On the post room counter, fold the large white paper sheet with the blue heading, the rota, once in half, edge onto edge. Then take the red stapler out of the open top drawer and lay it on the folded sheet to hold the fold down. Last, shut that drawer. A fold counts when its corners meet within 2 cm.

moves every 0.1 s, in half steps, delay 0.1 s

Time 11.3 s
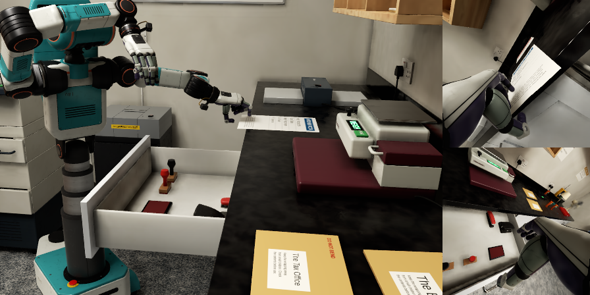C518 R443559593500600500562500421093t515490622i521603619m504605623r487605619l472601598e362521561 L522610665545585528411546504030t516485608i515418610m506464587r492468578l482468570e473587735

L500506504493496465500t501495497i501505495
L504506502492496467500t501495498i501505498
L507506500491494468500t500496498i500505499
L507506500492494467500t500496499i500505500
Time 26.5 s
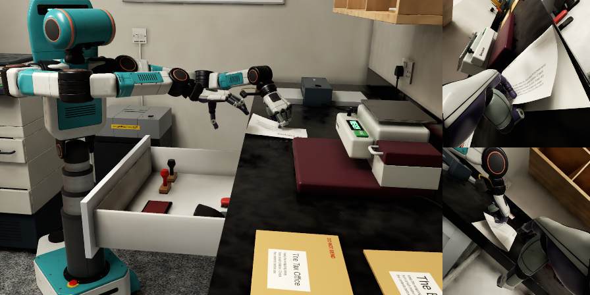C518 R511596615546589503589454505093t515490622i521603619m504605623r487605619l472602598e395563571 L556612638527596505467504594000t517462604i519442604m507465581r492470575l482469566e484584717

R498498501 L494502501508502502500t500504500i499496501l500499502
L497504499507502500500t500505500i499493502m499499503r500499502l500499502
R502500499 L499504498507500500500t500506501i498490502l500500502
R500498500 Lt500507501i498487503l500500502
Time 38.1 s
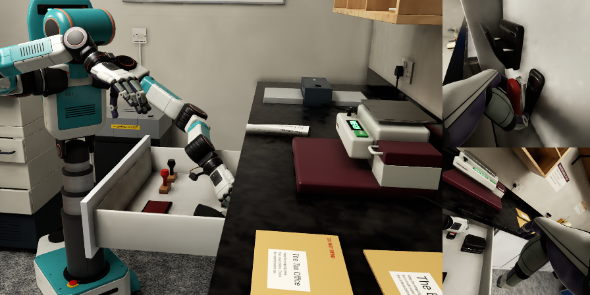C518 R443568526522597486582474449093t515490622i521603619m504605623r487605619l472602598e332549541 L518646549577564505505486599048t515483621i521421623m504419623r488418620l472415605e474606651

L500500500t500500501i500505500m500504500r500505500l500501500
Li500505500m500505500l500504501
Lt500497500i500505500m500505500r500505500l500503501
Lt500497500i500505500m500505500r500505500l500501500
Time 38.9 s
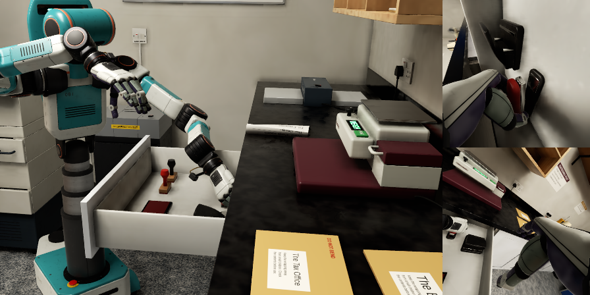C518 R443568526522597486582474449093t515490622i521603619m504605623r487605619l472602598e332549541 L519646549577564505505486599034t515480622i521432623m504430623r488430620l473423607e474606651

Lt500495500i500505500m499500500r500506500l500505501
Lt500495500i500505500r500506500l500505500
Lt499499499i500505499r500506500l500504500
Lt500492498m501504499l500505500
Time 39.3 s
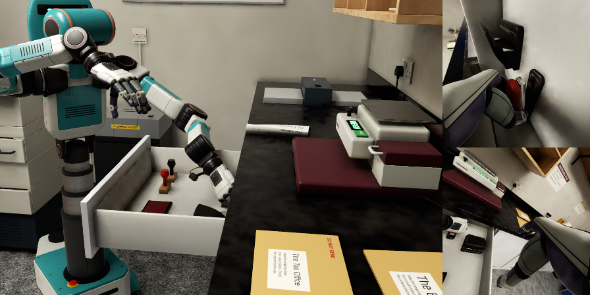C518 R443568526522597486582474449093t515490622i521603619m504605623r487605619l472602598e332549541 L518646549577564505504486599029t516477622i521437623m503430623r488437620l472429608e474606650

Lt501477493i500510498m501508498r500504499l500507500
Lt503466487i499515496m501511497r500506498l500508500
Lt502474491i499512497m500508498
Lt500477491i499512496m500510497r501507498l500505500
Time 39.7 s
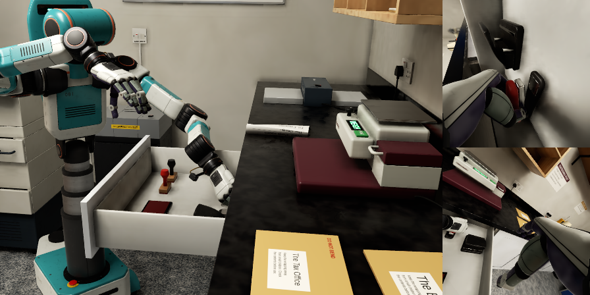C518 R443568526522597486582474449093t515490622i521603619m504605623r487605619l472602598e332549541 L519646549577564505505486599019t517471621i520441622m504433623r487438620l472437608e474607651

Lr501506498
Li500512496
hold
Lt498479492
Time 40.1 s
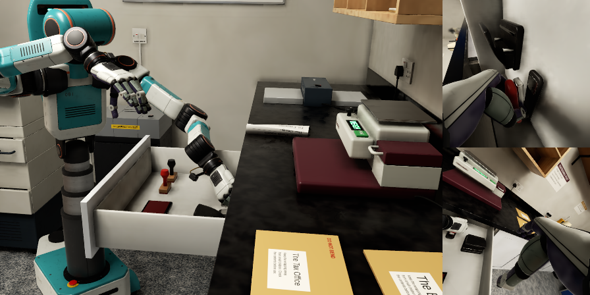C518 R443568526522597486582474449093t515490622i521603619m504605623r487605619l472602598e332549541 L519646549577564505505486599018t518470621i521441622m504433623r487438620l472440608e474607651

L499496503
L495488503
L487480505e509490507
L468474509
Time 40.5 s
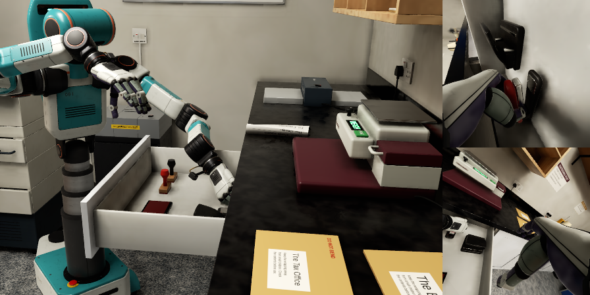C518 R443568526522597486582474449093t515490622i521603619m504605623r487605619l472602598e332549541 L517645549577564505505486599018t517470621i521441622m504433623r487439619l472440608e475606651

L452470512t498477491i499513496m501511496
L439472515t499474489i499515495m501512495r501506498
L434472514t499471487i499517495m500513495
L432474515t500469486i500517494m500514495r501507498
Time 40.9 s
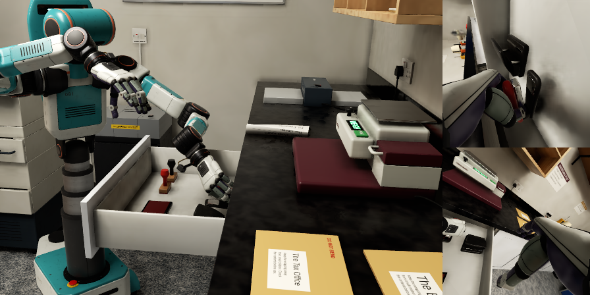C518 R443568526522597486582474449093t515490622i521603619m504605623r487605619l472602598e332549541 L505639552577564505505486599018t517470621i520441622m504433623r487439619l472440608e476607655

L433472516
L436470517t500469485
L442466516
L458448520
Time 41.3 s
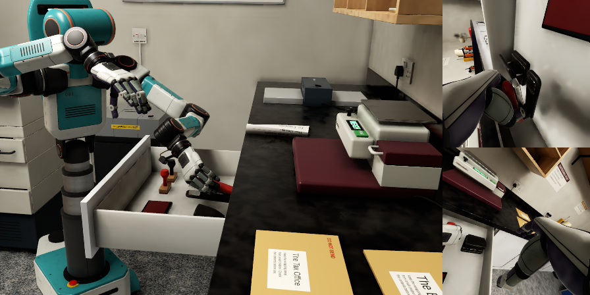C518 R443568526522597486582474449093t515490622i521603619m504605623r487605619l472602598e332549541 L493634555577564505505486599018t517470621i521442622m504434623r487439619l472440608e476608656

L477428528e517472506
L493412532
L499406533
L502404534
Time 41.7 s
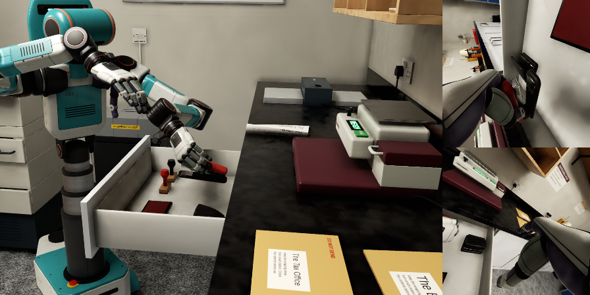C518 R443568526522597486582474449093t515490622i521603619m504605623r487605619l472602598e332549541 L488616562577564505505486599018t517470621i521442622m504434623r487439620l472440608e480601658

L503404533
L503402533t499470486m500514494r501508497
L502402534
L502404534
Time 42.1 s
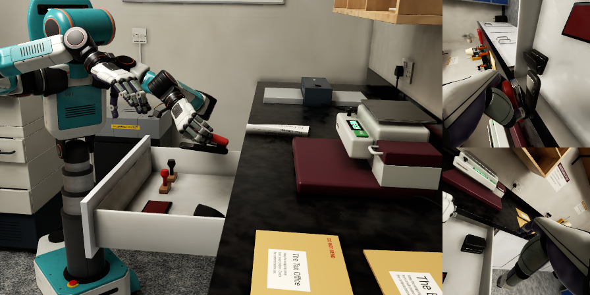C518 R443568526522597486582474449093t515490622i521603619m504605623r487605619l472602598e332549541 L489595570577564505505486599018t517470621i521442622m503434623r487440619l472440608e483592659

L502412531
L501444518
L500480507
Le503492501
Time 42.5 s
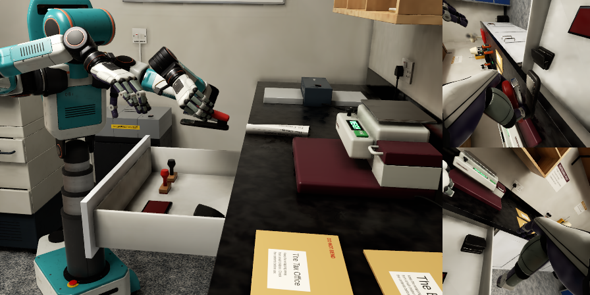C518 R443568526522597486582474449093t515490622i521603619m504605623r487605619l472602598e332549541 L489583574577564505505486599018t517470621i521442622m503434623r487440619l472440608e485587659

L500498500
hold
R495502503500498500500 L502498503500496500500
R471526517500492500500 L523498519502484499500
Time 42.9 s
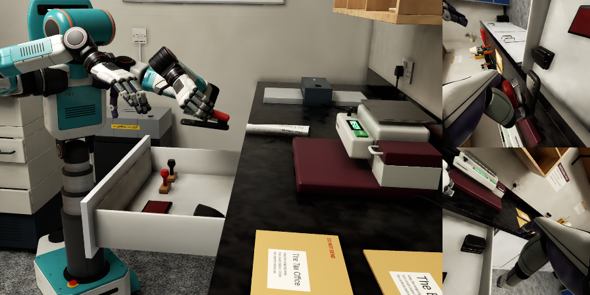C518 R442569526522597486582474449093t515490622i521603619m504605623r487605619l472602598e331549541 L490583574577564506504486599018t517470621i521442622m503434623r487440619l472440608e485586659

R444552531501486502500 L546498535501470497500
R429562537501482502500 L557498545501464497500t498470486
R430562539501480502500 L557500545501464497500
R430562539502480503500 L557500545501464497500
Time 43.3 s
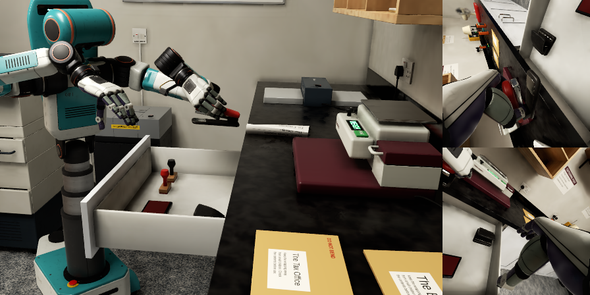C518 R429581533523597489588475460093t515490622i521603619m504605623r487605619l472602598e316557540 L501584583574563525479485597018t516470621i521442622m503434623r487440619l472440608e486585662

R430564539502482503500 L557498545502462496500
R432564538502482503500 L559498544502462496500t498470486i499515494m501515493
R432562538502482503500 L559498544502464496500
R432562538502480503500 L560498546501464497500
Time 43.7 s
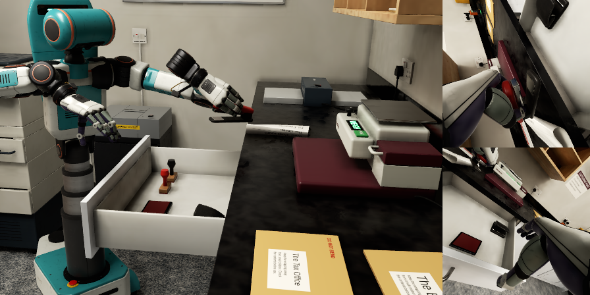C518 R414595542522597493593477472093t515490622i521603619m504605623r487605619l472602598e299564544 L514584594565561546453485587018t516470621i521442622m503434623r487440619l472440608e487584665

R432564538502480503500e427518529 L558498547501464497500
R435566536502482503500e435514532 L557500545502464496500
R442566532501484502500 L559500544503464498500
R459566524501488502500 L560498546501464497500e505480504
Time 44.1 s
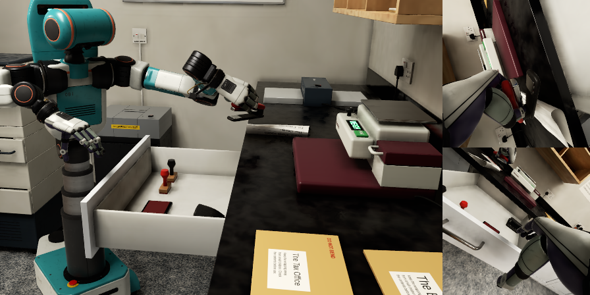C518 R400610550521598496597479485093t515490622i521603619m504605623r487605619l472602598e284568551 L527584605550559563430484570017t516470621i521442622m503434623r487440619l472440608e488582666

R474566515 L560500546501464497500t497471487i499515495e507472508
R488566507501498502500 L561500545502464496500e505470501
R495570503 L560498546502464496500e502476496
R500572500 L559500544501464497500e499484491
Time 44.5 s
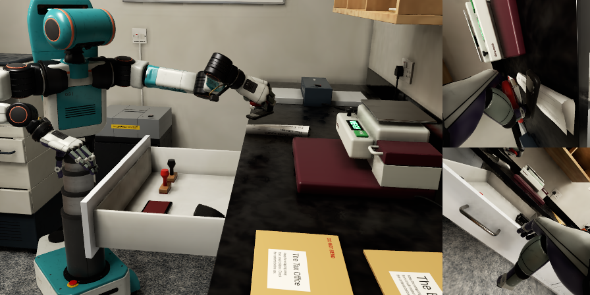C518 R397625552520598497597480488093t515490622i521603619m504605623r487605619l472602598e282572552 L539584615531557576413485547018t516470621i521442622m503434623r487440619l472440608e489576667

R500564500 L558502543501466497500e498486485
R498538501 L548508539501472497500
R498512501 L537518531502478496500
L522532517502488499500
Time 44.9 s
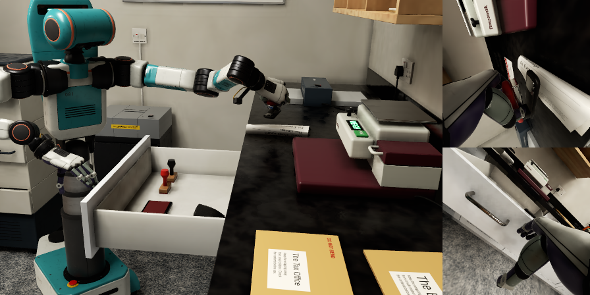C518 R397634552520598497597480488093t515490622i521603619m504605623r487605619l472602598e283575552 L550587624514556581405486526018t516470621i521442622m503434623r487440619l472440608e488575664

L508542505
L500538500
L498532501
L498530501
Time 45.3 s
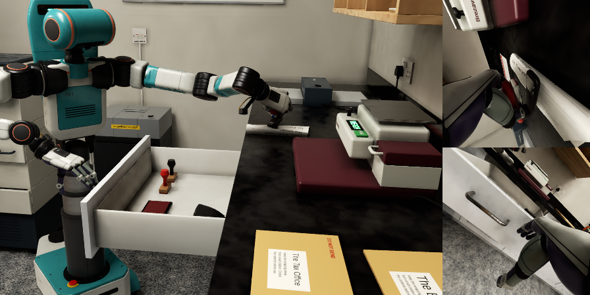C518 R397634552520598497597480488093t515490622i521603619m504605623r487605619l472602598e283575552 L551595625513556582404486525018t516470621i521442622m503434623r487440619l472440608e488579665

L500528500
L500522500m502516493r502509497
L499516498
L497512499
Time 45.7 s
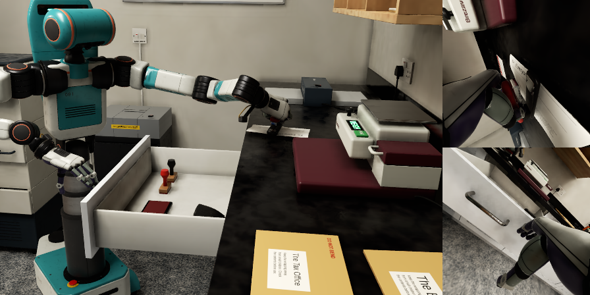C518 R397634552520598497597480488093t515490622i521603619m504605623r487605619l472602598e283575552 L551601624513556582404486525018t516470621i521442622m505434623r488439620l472440608e488581665

L498508501
hold
hold
hold
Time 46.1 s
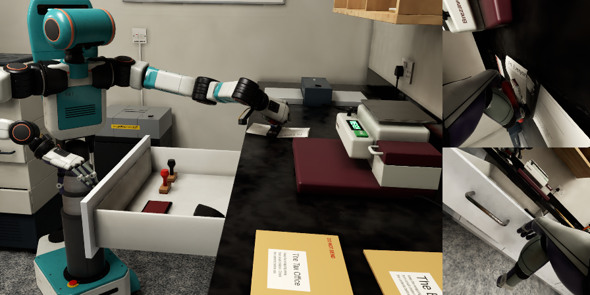C518 R397634552520598497597480488093t515490622i521603619m504605623r487605619l472602598e283575552 L551602624513556582404486525018t516470621i521442622m505434623r488439620l472440608e488582665

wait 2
Lt497481493i499510497m500511495r501506498
Lt499495499i500502499m500503499r500501500
Lt500501500i500499500m500499500r500499500
Ll500499500
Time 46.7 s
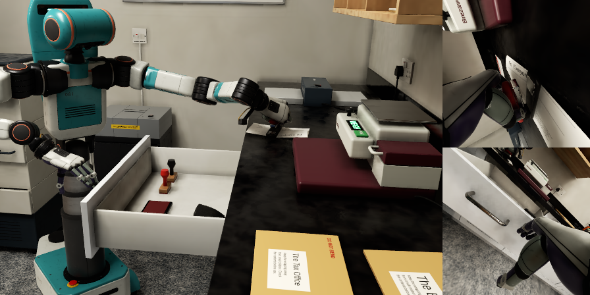C518 R397634552520598497597480488093t515490622i521603619m504605623r487605619l472602598e283575552 L551602624513556582404486525020t516472621i521441622m505433623r488438620l472440608e488582665

Li500499500m500499500r500499500l500498500
Lt499500500i500499500m500499500r500499500
Lt499503499i500496500m500496499r500496500l500496500
Lt498507500i500490501m500493500r500488500l500490500
Lt498511500i500486501m499491500r500484499l500487500
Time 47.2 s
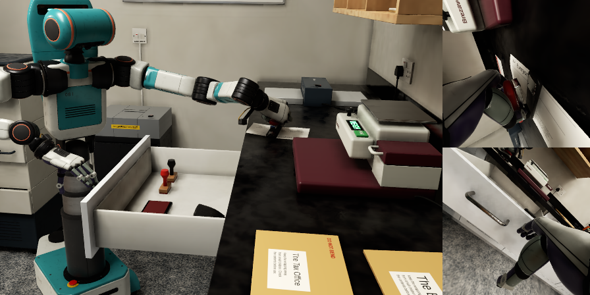C518 R397634552520598497597480488093t515490622i521603619m504605623r487605619l472602598e283575552 L551602624513556582404486525026t516474621i521438622m505430623r488435620l472436608e488582665

Lt498514500i500485501m499490500r500489500l500485499
L500500500t498514500i500488500r500491500l500487498
Lr500495500
Lt500502501i500495500m500498500r500495500l500495499
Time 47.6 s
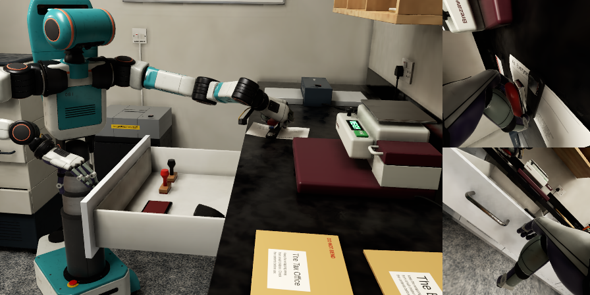C518 R397634552520598497597480488093t515490622i521603619m504605623r487605619l472602598e283575552 L551602624513556582404486525056t514490621i521421623m504419623r488420620l472419607e488582665

Lt501497501l500497499
Lm500499500
hold
hold
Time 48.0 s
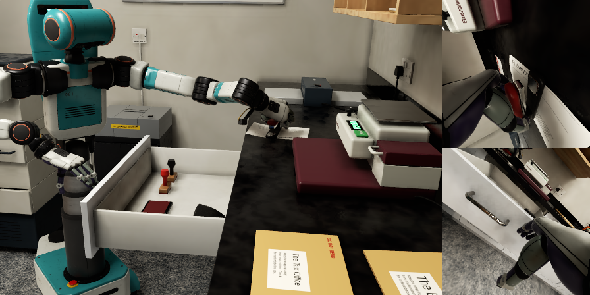C518 R397634552520598497597480488093t515490622i521603619m504605623r487605619l472602598e283575552 L551602624513556582404486525057t515488622i521417623m504417623r488417620l472415606e488582665

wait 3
L498496501
L498492501
L499484503
L499470503
L498458504
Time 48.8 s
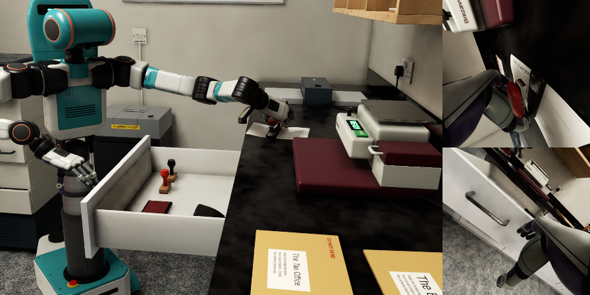C518 R397634552520598497597480488093t515490622i521603619m504605623r487605619l472602598e283575552 L551600625513556582404486525057t515488622i521417623m504417623r488417620l472415606e488581665

L489456509
L481458511e507472519
L480462514e511440531
L477460516e511416538
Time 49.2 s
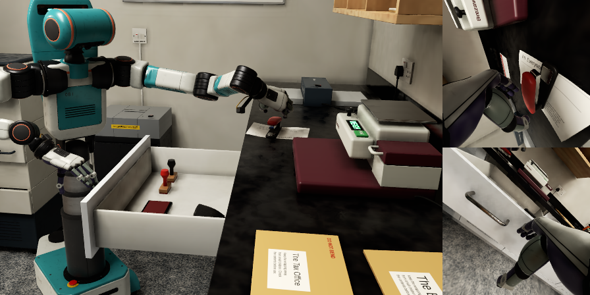C518 R397634552520598497597480488093t515490622i521603619m504605623r487605619l472602598e283575552 L548591626514556582404486526057t515488622i521417623m504417623r488417620l472415606e490573669

L472454523e507406543
L465446528e499400542
Re500496500 L461438532e490400543
L454428536e483398545
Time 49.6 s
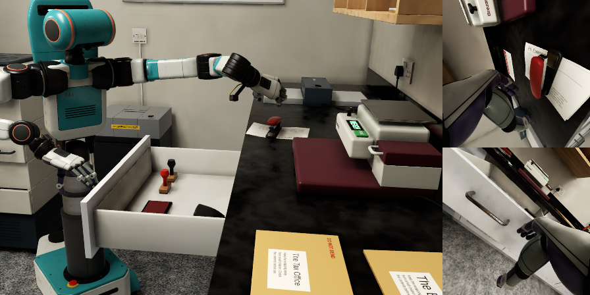C518 R397634552520598497597480488093t515490622i521603619m504605623r487605619l472602598e283575552 L541580631514556582404486526057t515488622i521417623m504417623r488417620l472415606e490551678

L458436532e480416537
L476462519e488456519
Le496488505
hold
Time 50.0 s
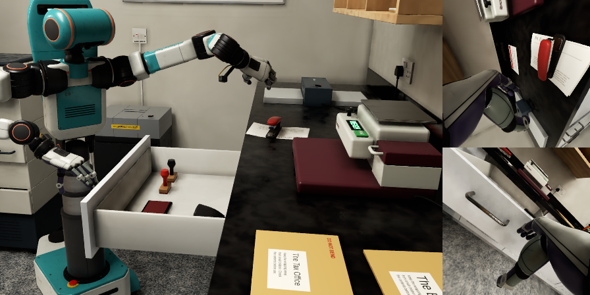C518 R396634552520598497597480488093t515490622i521603619m504605623r487605619l472602598e283575552 L534570637514556582404486525057t515488622i521417623m504417623r488417620l472415606e487541684

hold
hold
R515500498
R532500495
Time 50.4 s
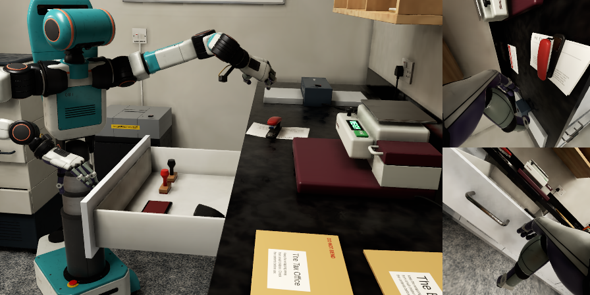C518 R397634552520598497597480488093t515490622i521603619m504605623r487605619l472602598e284575551 L535570637513556582404486525057t515488622i521417623m504417623r488417620l472415606e487540684

R544500495501500497500
R548500495
R563500493499500494500
R585502491498500492500m500504499r500504499
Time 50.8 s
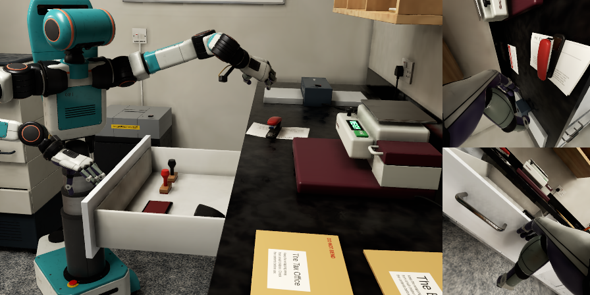C518 R406634550522598498597478488093t515490622i521601620m504601624r488602621l472602598e294578546 L534569637513556582404486525057t515488622i521417623m504417623r488417620l472415606e487540684

R596504490498498489500i500503499
R596504490498498489500i500503499m500506499r500506498
R594504491497500488500i500503499m500506499r500506497
R594502491497500488500r500507497
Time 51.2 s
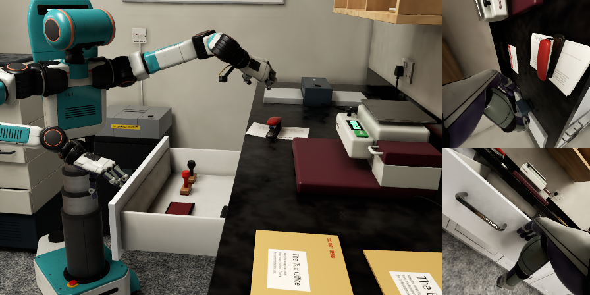C518 R426635548528596497595472488093t515490622i521603619m504603623r488603621l472602598e311584542 L535570636513556582404486525057t515488622i521417623m504417623r488417620l472415606e487540684

R593502489497500488500m500506499e578520494
R593502489497500488500i500502499r499507497
R593502489497500488500i500501500m500506499r499507497
R593502489498500489500i500499500
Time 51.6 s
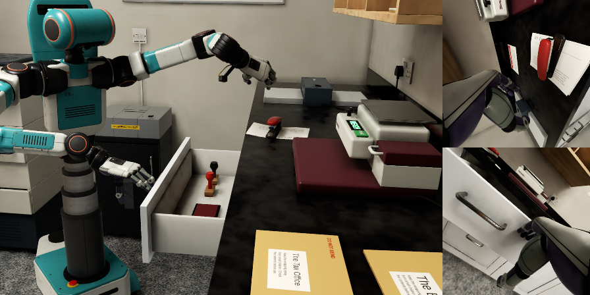C518 R447637545536593496592464488093t515490622i521605619m504604623r488605620l472602598e329589541 L535570636513556582404486525057t515488622i521417623m504417623r488417620l472415606e487540684

R593502489498500489500r499506497
R593502489497500488500r499506497
R592502490497500488500r499506497
R592502490497500488500m500506498r499505497
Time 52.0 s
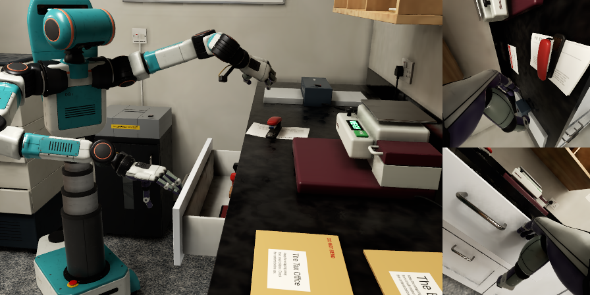C518 R467638543543590495589457489093t515490622i521603619m504605623r487606619l472602598e346592544 L535570636513556582404486525057t515488622i521417623m504417623r488417620l472415606e487540684

R592502490498500489500
R590504491498500492500r500505497
R584502492499500494500r500503498
R575500493r500504498
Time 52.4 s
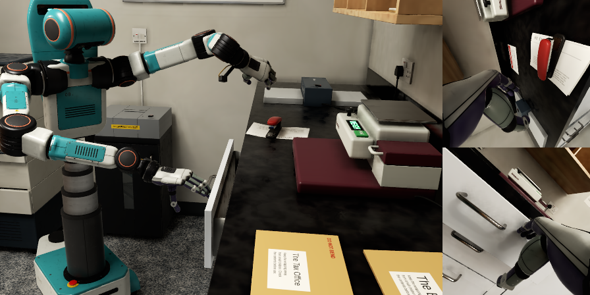C518 R487639541549587495586451489093t515490622i521603619m504606623r487608618l472602598e366590551 L535570636513556582404486525057t515488622i521417623m504417623r488417620l472415606e487540684

R555498495r500502499
R537498496m500504499r501501500
R526502496r501498502
R525500495r501497502
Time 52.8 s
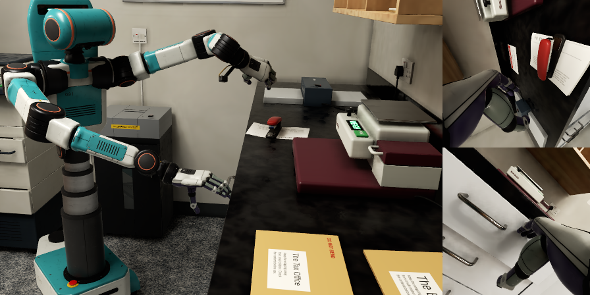C518 R498638540550586495586450489093t515490622i521603619m504607622r487609617l472602598e379582557 L535570636513556582404486525057t515488622i521417623m504417623r488417620l472415606e487540684

R525502495r500497502e551464535
R523498496498500501500m500502500
R512498497m500499501r500498501
Rm500501500
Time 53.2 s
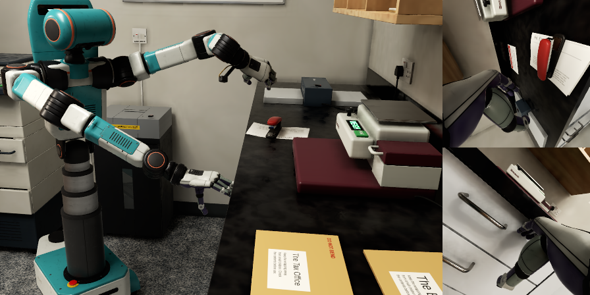C518 R503638539550586494586450490093t515490622i521603619m504604623r488605620l472602598e388576563 L535570636513556582404486525057t515488622i521417623m504417623r488417620l472415606e487540684

Rr499503499
hold
R496502500m499506499r499505498
R485502502
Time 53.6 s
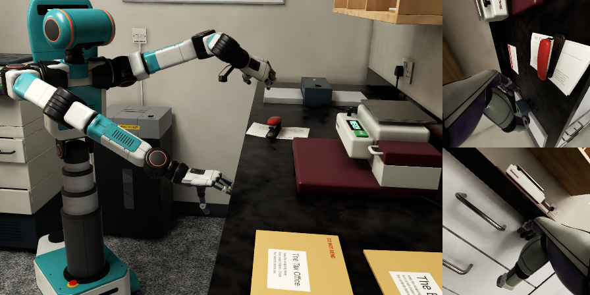C518 R503638539550586494586449490093t515490622i521603619m504602623r488604620l472602598e388576563 L535570636513556582404486525057t515488622i521417623m504417623r488417620l472415606e487540683

R468500505502500503500m499506499r499505497
R449494507m500502499r500499500e420536443
R438486509499500503500m500498500e404548443
R430480507499500503500e406538451
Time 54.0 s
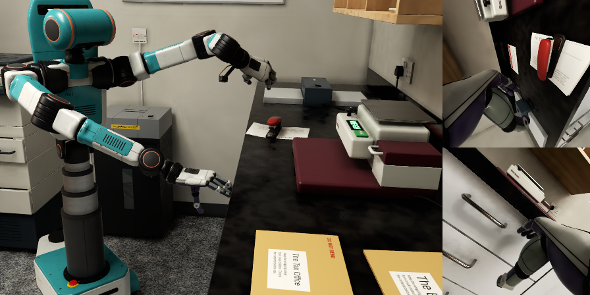C518 R496638540549587495587451489093t515490622i521603619m504608622r487607619l472602598e372583553 L535570636513556582404486525057t515488622i521417623m504417623r488417620l472415606e487540683

R426478509
R429466510501500506500
R435450508502500511500
R445432509503498512500
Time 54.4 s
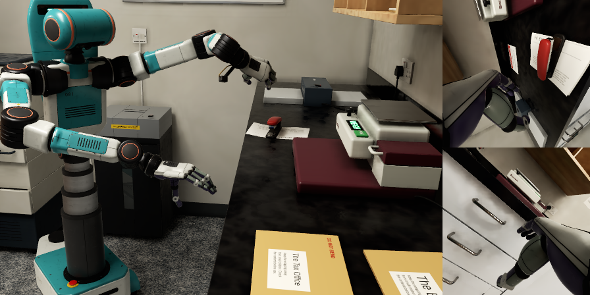C518 R480631541545589494588454489093t515490622i521603619m504606622r487606619l472602598e355583544 L535570636513556582404486525057t515488622i521417623m504417623r488417620l472415606e487540683

R450422509503498517500
R464438505503500512500
R484472505501500506500
R497498502
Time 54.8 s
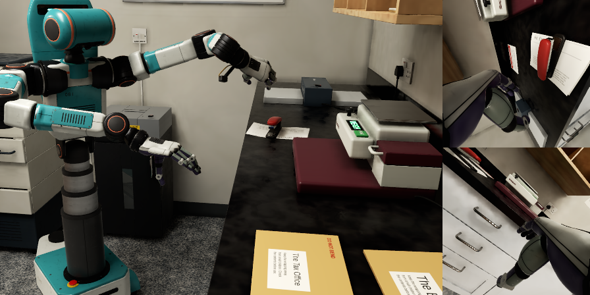C518 R471618543538592495592462489093t515490622i521603619m504606623r487606619l472602598e350570541 L535570637513556582404486525057t515488622i521417623m504417623r488417620l472415606e487540683

hold
hold
hold
hold
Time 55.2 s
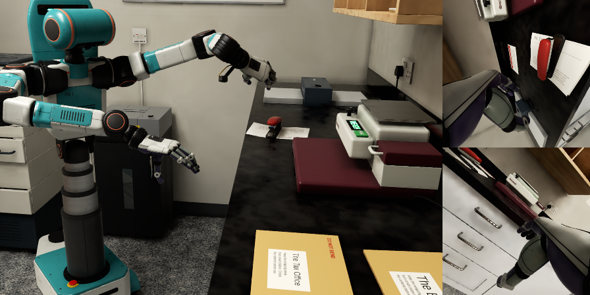C518 R471618543537593495592462489093t515490622i521603619m504606623r487606619l472602598e350570542 L535570636513556582404486525057t515488622i521417623m504417623r488417620l472415606e487540683

hold
hold
hold
hold
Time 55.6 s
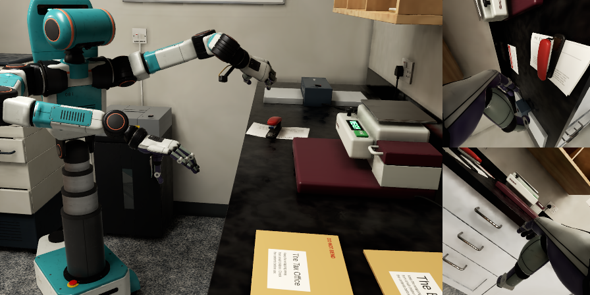C518 R471618543537593495592462489093t515490622i521603619m504606623r487606619l472602598e350570542 L535570636513556582404486525057t515488622i521417623m504417623r488417620l472415606e487540684

hold
hold
hold
hold
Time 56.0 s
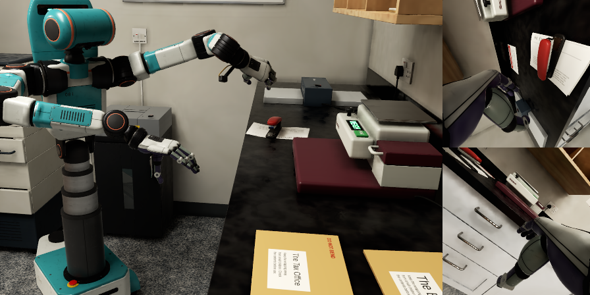C518 R471618543537593495592462489093t515490622i521603619m504606623r487606619l472602598e350570542 L535570636513556582404486525057t515488622i521417623m504417623r488417620l472415606e487540684

done
